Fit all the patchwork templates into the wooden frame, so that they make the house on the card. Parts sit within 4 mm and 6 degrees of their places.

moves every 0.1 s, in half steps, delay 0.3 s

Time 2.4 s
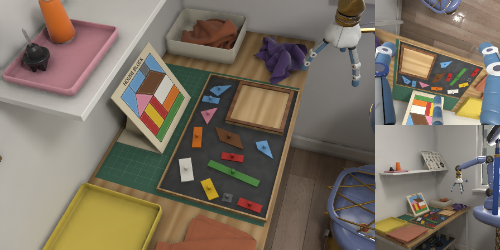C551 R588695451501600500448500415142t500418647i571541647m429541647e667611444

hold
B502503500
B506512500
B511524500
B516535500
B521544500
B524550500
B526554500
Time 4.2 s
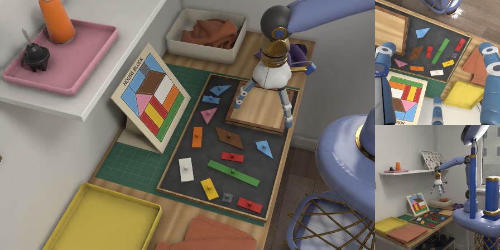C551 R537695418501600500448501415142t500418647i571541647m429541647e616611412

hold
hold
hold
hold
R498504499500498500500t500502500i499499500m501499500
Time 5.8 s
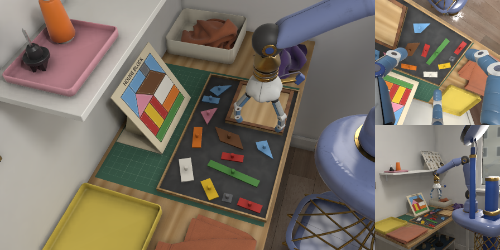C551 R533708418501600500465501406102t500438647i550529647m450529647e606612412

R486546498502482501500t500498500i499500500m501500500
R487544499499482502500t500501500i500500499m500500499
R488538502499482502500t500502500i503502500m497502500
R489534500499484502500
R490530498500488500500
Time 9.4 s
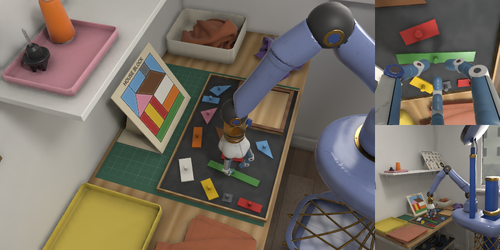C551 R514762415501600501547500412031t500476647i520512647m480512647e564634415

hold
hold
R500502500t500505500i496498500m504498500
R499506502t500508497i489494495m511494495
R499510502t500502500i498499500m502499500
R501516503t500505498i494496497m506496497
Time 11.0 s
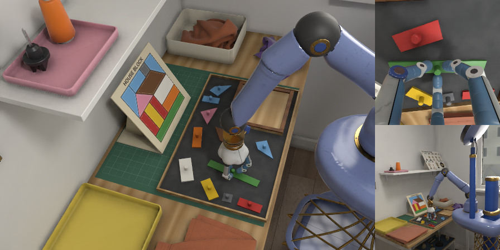C551 R514771416501600501548500412023t500481647i517510647m483510647e559639416

Rt500505500i495497500m505497500
hold
Rt500505500i495497500m505497500
Rt500505500i495497500m506497500
Rt500505500i495497500m506497500
Rt500503500i497498499m501499499
Rt500505497i493496495m508495495
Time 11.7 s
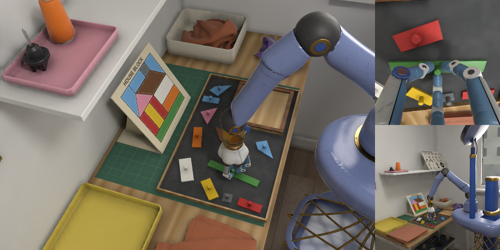C551 R514771416501600501548500412012t500486647i512507647m488507647e559639416

Rt500506496i491495494m510494494
Rt500508496i489494494m512493494
Rt500509496i489493494m512493494
Ri488493493m513493493
Rt500510495i487493493
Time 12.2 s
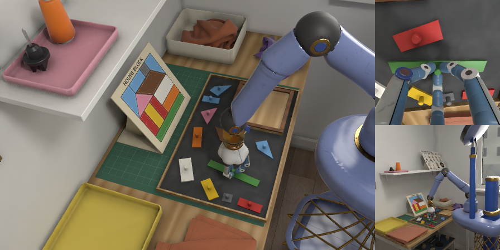C551 R514771416501600501548500412007t500488647i510506647m490506647e559639416

hold
R502498501
R502492501
R500480500
R500470500
R501462503500502500500
R504458506500504500500
R507460509500506500500
R512464514500510500500
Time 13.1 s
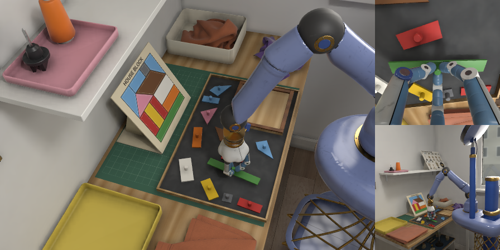C551 R514766416500600501548500412007t500488647i510506647m490506647e563635416

R516470520500514500500
R521478526500518500500
R525488533500520500500
R527496538498522499500
R530498541499526497500e514492508
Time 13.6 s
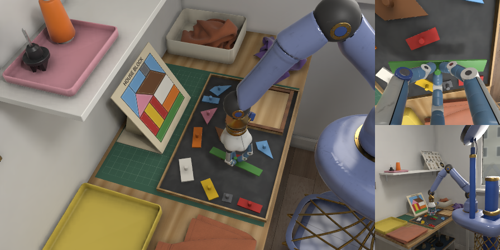C551 R517756420500600501539501408007t500488647i510506647m490506647e570629417

R535498545501530498500
R536498548500532500500
R541500552500532500500
R543502553501532498500
R544500554501534498500
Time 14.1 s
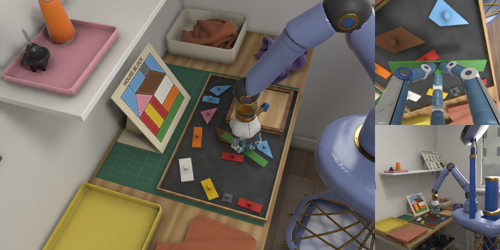C551 R525755430500600500518500402007t500488647i510506647m490506647e574627420

R544500556500536500500
R545498558500536500500
R543496557501536498500
R541498557501536498500
R542500555500534500500
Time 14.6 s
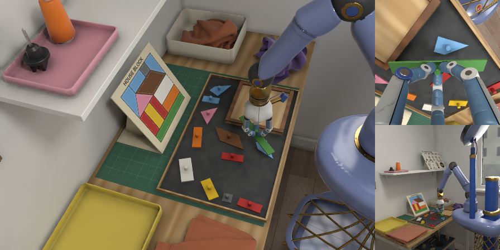C551 R538755447500600500482500402007t500488647i510506647m490506647e580624427

R543502553502534501500
R539500551503534499500e505500513
R535498550501532498500e505500513
R533498549500528500500e506502518
R532500546500526500500
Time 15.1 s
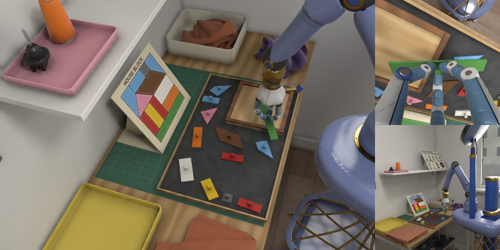C551 R550755462500600500451500413007t500488647i510506647m490506647e583623432

R528502540501524498500
R524504534501522498500
R522504531500520500500t500510495i488492493m513492493
R519502528502516501500
R514502519502510501500
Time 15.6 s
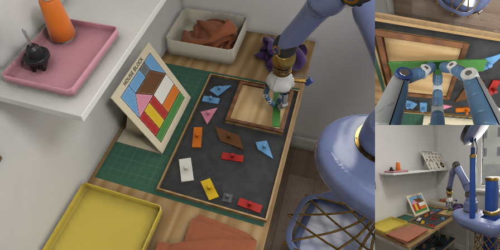C551 R559755474501600500430500428007t500488647i510506647m490506647e584624437

R509504510500506500500
R504502506500504500500
R501500503
hold
hold
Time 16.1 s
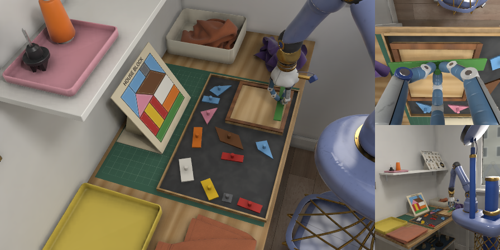C551 R563756480500600500423500437007t500488647i510505647m490506647e585625440

R500504500
R502508501500502500500
R502512501
R500518500500502500500
R501522498500502500500
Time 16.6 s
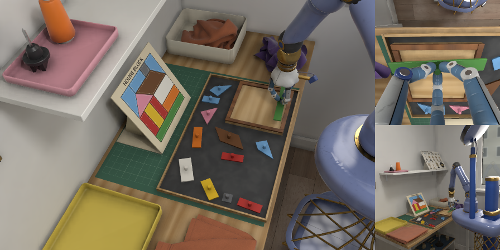C551 R563757480500600500422500438007t500488647i510505647m490506647e585626441

R503524499500502500500
R504522500500504500500
R503520499
R500516500
R500510500
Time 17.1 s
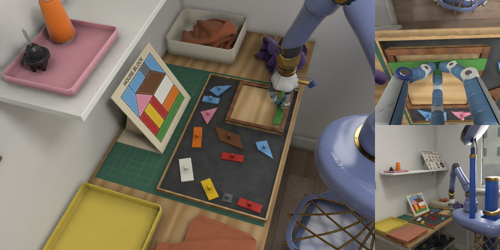C551 R564763480501600500420500439007t500488647i510505647m490506647e582629444

R500504500
hold
R500500500
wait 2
R500500500500502500500
R501500498
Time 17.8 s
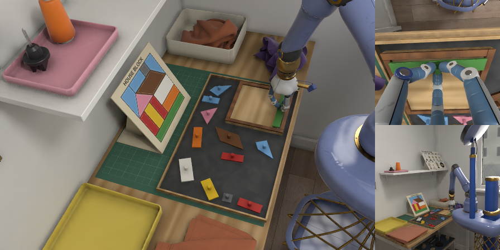C551 R564766480501600500420500440007t500488647i510505647m490506647e581630446

R501502498
R500504500
R500506500
hold
R501502498
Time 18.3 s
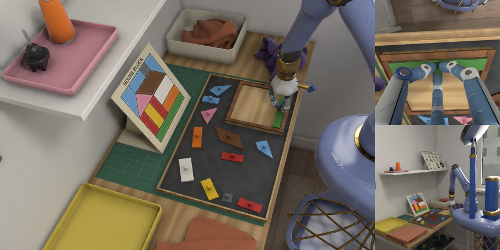C551 R564767479501600500420501440007t500488647i510505647m490506647e581631446

R501502498
hold
R503502499
hold
R500500500
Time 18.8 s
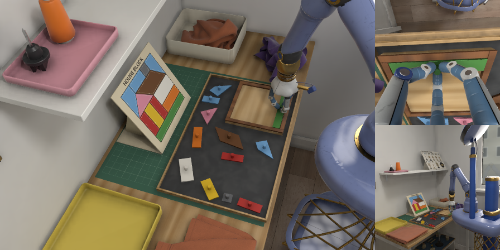C551 R564767479501600500420500440007t500488647i510505647m490506647e580631447

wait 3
R501502498
hold
Rt501511494i487493493m513491492
Rt501513494i485492492m514490491
Rt501514493i484492491m516490490
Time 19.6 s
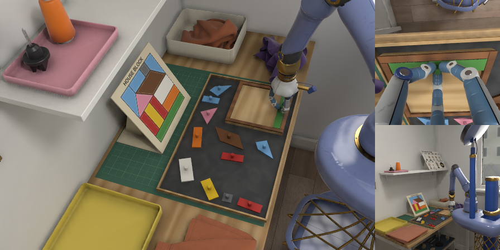C551 R564768479501600500420500440007t500488647i510505647m490505647e580631447

Rt501511494i487493493m513492492
Rt500504498i496498498m505497498
Rt500499500i501500500m499500500
Rt500499500i501501500m499501500
R502502501t500498500i502501500m498501500
Rt500498500i502501500m498502500
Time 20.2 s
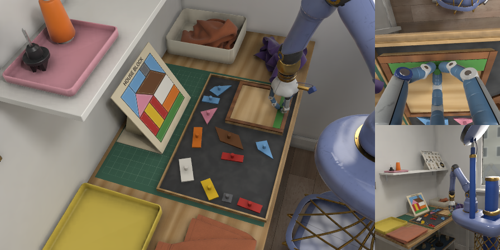C551 R564768479501600500420500440008t500487647i511505647m490505647e580631447

Rt500495500i505503500m493504500
Rt500495500i506504500m493504500
Rt500495500i506504500
Rt500495500i505503500m498501500
Ri504502500m501500500
hold
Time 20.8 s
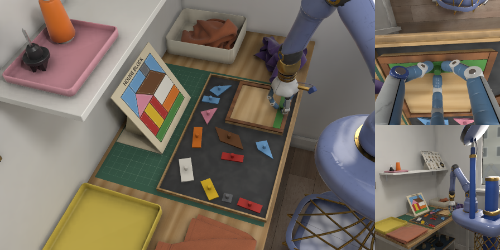C551 R564768479501600500420500440022t500482647i516509647m483510647e580631447

Rt500501500i500501500
Rt500504499i495497498m506496497
Rt500509497i488493495m512493494
Rt500513495i483490492m516491491
R500492500t500498501i502501502m495503502
R501484498i506504504m491505504
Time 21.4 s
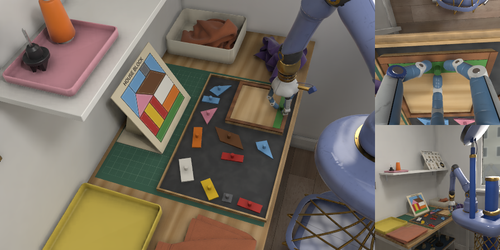C551 R564768479501600500420501440016t500483645i514508645m488507645e580631447

R501476498t500494503i507505504m490506504
R498470499i504502502m496503502
R490468498t500499500i501500500m499500500
R478468495500498500500t500501499m501499499
R465474490500496500500i499500499
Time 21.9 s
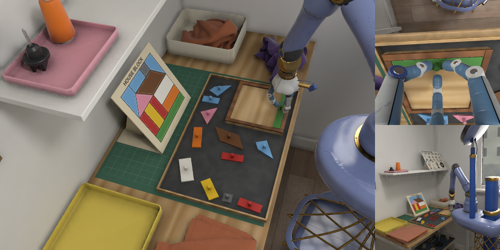C551 R564764479501600500420500441023t500481647i517510647m483510647e582629445

R453482487500494500500m501500500
R444492485500492500500e473508477
R432498480500492500500
R423500476500490500500
R420502474500490500500
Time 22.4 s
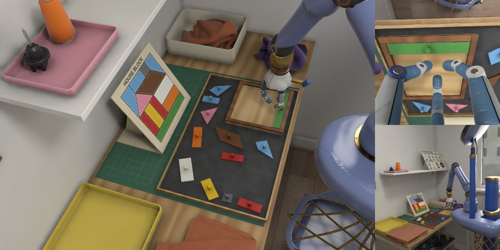C551 R554757476501600500422501437022t500481646i516510646m483510647e580627437

R416500473499490502500
R412500471499490502500
R410500472500488500500
R409500474500488500500
R410500472499490502500
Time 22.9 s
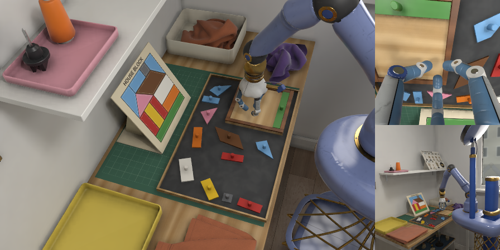C551 R531757469501600500429501430022t500481646i516510646m483510647e570633432

R412500471501490503500
R417500471501490503500
R424500474499490502500
R431502479499490502500e469536487
R434504483501492503500
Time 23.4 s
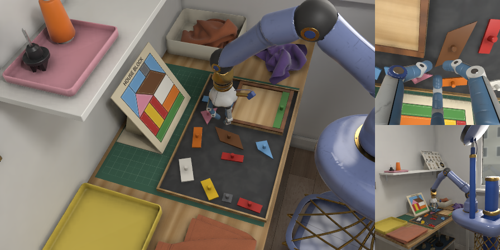C551 R506757461501600500436501423022t500481646i516510646m483510647e559642428

R444504485501494503500
R455504487499494502500
R469504491
R481504494
R493500497
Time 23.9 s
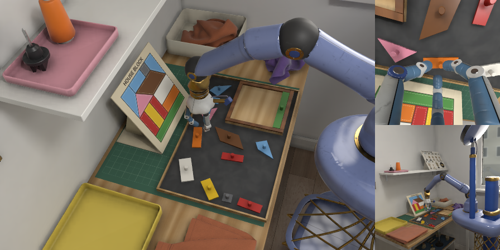C551 R490758456501600500442500419022t500481646i516510646m483510647e552652426

hold
R500500500500498500500
hold
hold
R499504502
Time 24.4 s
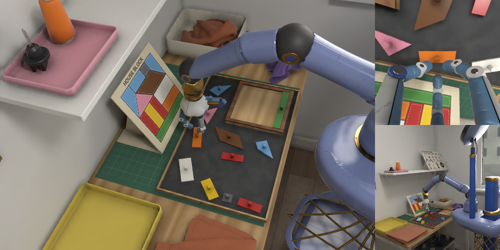C551 R487759455501600500443500418022t500481646i516510646m483510647e551653426

R499510502
R500518500
R500524500
R500528500
R499530502
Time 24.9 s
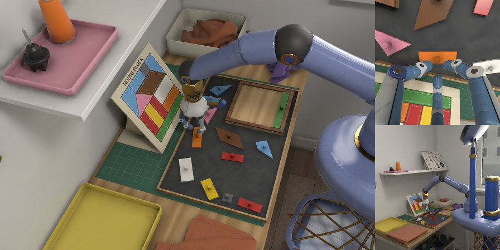C551 R487761456501600500443500418022t500481646i516510646m483510647e550655426

R499528502
R497524501
R500518500
R500512500
R500506500
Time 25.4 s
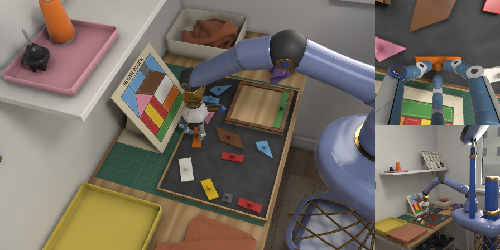C551 R486769456501600500443500418022t500481646i516510646m483510647e548660428

hold
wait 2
Rt500504500i496498500m504497500
hold
Rt500504500i496498500m505497500
Rt500504500i496497500m505497500
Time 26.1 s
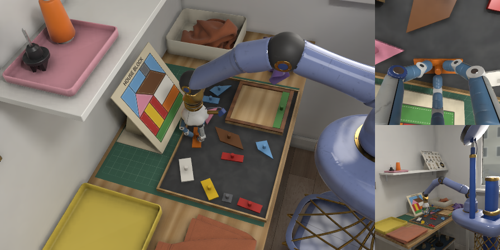C551 R486770456501600500443500418022t500481646i516510646m483510647e547661428

Rt500504500i496497500m505497500
Rt500504501i496497500m505497500
Rt500501500i498499499m503499499
Rt500505497i492496495m509496495
Rt500510494i486492491m514492490
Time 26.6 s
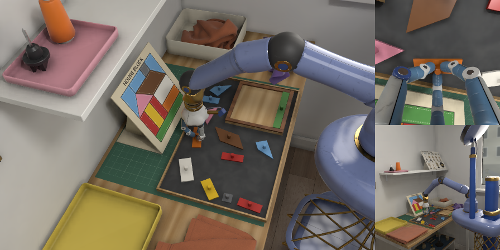C551 R486770456501600500443500418010t500487647i512507647m489506648e547661428

Rt500512493i483490489m517490488
Rm516491489
Rm516492490
hold
hold
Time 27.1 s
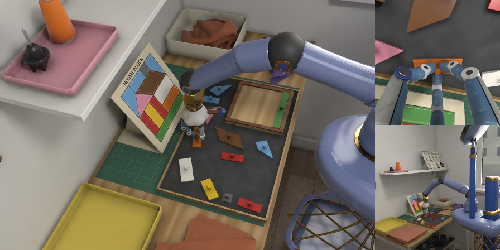C551 R486770456501600500443500418007t500489646i511506646m491505646e547661428

R500492500
R501482498
R503472499
R501464503
R505460504
R511460505500502500500
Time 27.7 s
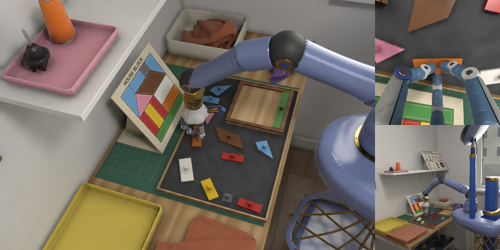C551 R487767456501600500443500418007t500489646i511506646m491505646e548658427

R522468509500504500500
R530478515
R537490520500504500500
R546498524500506500500
R554500527501506498500
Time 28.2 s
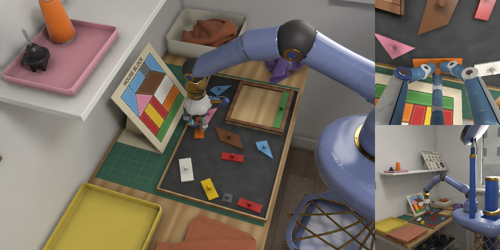C551 R491758458500600500442500419007t500489646i511506646m491505646e553650428

R561500530501506498500e521474507
R565498532498508499500e525472508
R570496534498508499500
R576496537501508498500
R578496537501508498500
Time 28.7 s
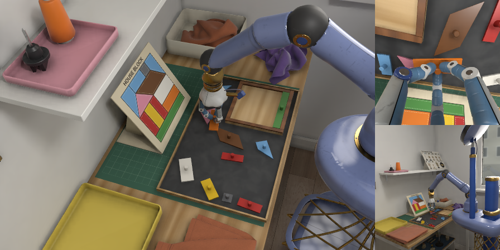C551 R506758466500600500437500423007t500489646i511506646m491505646e559643430

R578496537500508500500
R579498538500508500500
R578500537501508498500
R575500538499508497500
R573500538499508497500
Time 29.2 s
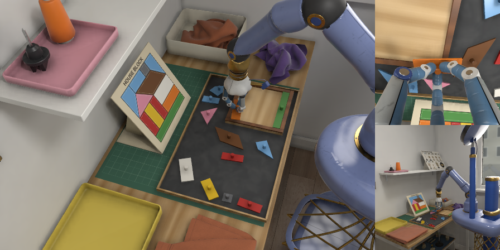C551 R528757476500600500431500428007t500489646i511506646m491505646e569635436

R569500536501508498500
R565500532500508500500
R561500530500508500500
R553500529501506498500m515493491
R544500525501504498500e513498510
